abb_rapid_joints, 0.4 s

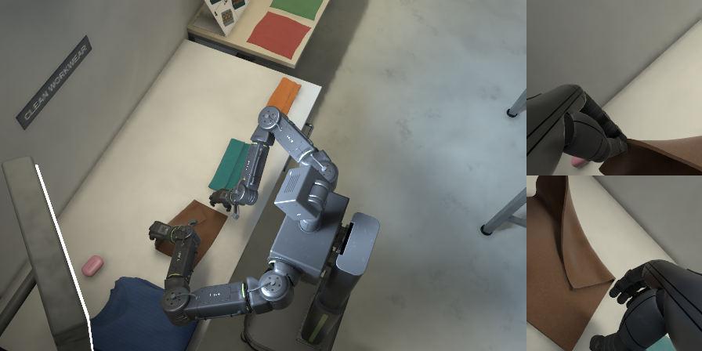R joints 85 39 -119 130 24 -78 109, 424 -105 892, 5 0 -100, 100 0 5, 48, tips 13 9 104, 17 70 105, 3 70 105, -10 70 102, -23 72 91. L joints 75 33 -106 101 6 -65 100, 600 94 907, 39 0 -92, -92 0 -39, 0, tips 10 -33 105, 15 -38 104, 4 -42 106, -11 -38 102, -23 -39 92. Torso joints 760. Base. Camera -8 613 2641, 17 -46 -87, -92 -39 3
T_ROB_R: MoveAbsJ [84.8,39.2,-119.2,130.1,23.8,-78.2,109.0], vmax, fine, tool0;
T_ROB_R: g_MoveTo 47.9;
T_ROB_R: Set_thumb [12.5,9.1,103.8];
T_ROB_R: Set_index [17.3,69.5,105.2];
T_ROB_R: Set_middle [3.3,69.6,104.9];
T_ROB_R: Set_ring [-10.5,70.0,102.0];
T_ROB_R: Set_little [-23.4,71.8,91.5];
T_ROB_L: MoveAbsJ [75.1,33.4,-105.6,100.8,6.4,-65.1,100.4], vmax, fine, tool0;
T_ROB_L: g_MoveTo 0.0;
T_ROB_L: Set_thumb [10.2,-32.8,104.7];
T_ROB_L: Set_index [15.0,-37.5,103.6];
T_ROB_L: Set_middle [4.1,-42.3,105.7];
T_ROB_L: Set_ring [-10.8,-38.0,102.3];
T_ROB_L: Set_little [-23.4,-39.4,91.6];
Set_torso [759.8];
Set_base [0.0,0.0,0.0];

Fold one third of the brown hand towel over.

T_ROB_R: g_MoveTo 48.5;
T_ROB_R: Set_thumb [12.5,8.9,103.8];
T_ROB_R: Set_index [17.2,69.6,105.2];
T_ROB_R: Set_ring [-10.2,69.7,101.8];
T_ROB_R: Set_little [-23.3,71.3,91.3];
T_ROB_L: MoveAbsJ [73.4,33.8,-106.1,102.9,2.8,-67.4,102.3], vmax, fine, tool0;
T_ROB_L: Set_thumb [15.2,-55.4,95.3];
T_ROB_L: Set_index [16.4,-30.5,100.3];
T_ROB_L: Set_middle [4.2,-35.5,102.3];
T_ROB_L: Set_ring [-10.8,-38.7,102.3];
T_ROB_L: Set_little [-23.2,-40.1,91.6];
Set_base [0.1,0.0,0.0];
